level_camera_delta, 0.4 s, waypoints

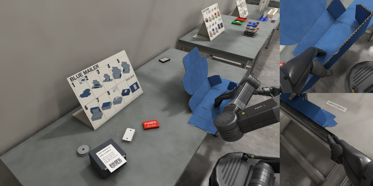R 755 868 1131, -72 68 12, -67 -73 11, 0, tips 56 104 74, 27 144 97, 5 40 64, -10 38 59, -24 37 54. L 514 743 858, 12 98 -14, 65 -19 -73, 72, tips 21 -17 127, 21 -104 125, 4 -104 124, -13 -107 122, -28 -104 102. Base. Camera 1550, 0 60 80, 100 -1 0

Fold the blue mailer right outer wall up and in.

R497492502t500500500i500500500m500500500r500500500l500500500 L502508497497500497501t500499500i500499500m500498501r500499500l500500500 B500500500
